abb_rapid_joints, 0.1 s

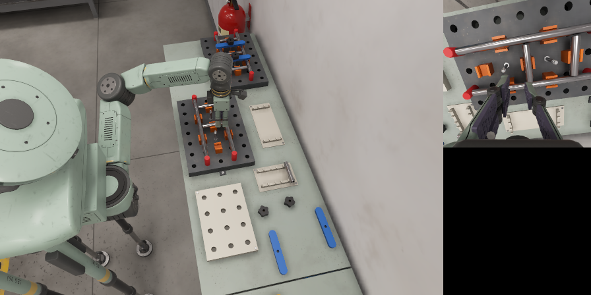R joints -89 107 70 101 68 105 -9, 603 258 120, 0 -1 -100, 17 99 -1, 26. Torso joints 580. Base. Camera 462 -431 1006, 11 54 -84, 98 -20 0
MoveAbsJ [-88.7,107.4,69.8,101.4,67.9,105.1,-9.0], vmax, fine, tool0;
g_MoveTo 26.0;
Set_torso [580.4];
Set_base [0.0,0.0,0.0];

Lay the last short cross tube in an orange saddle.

MoveAbsJ [-80.7,107.5,70.2,98.8,68.6,105.7,0.1], vmax, fine, tool0;
g_MoveTo 29.0;
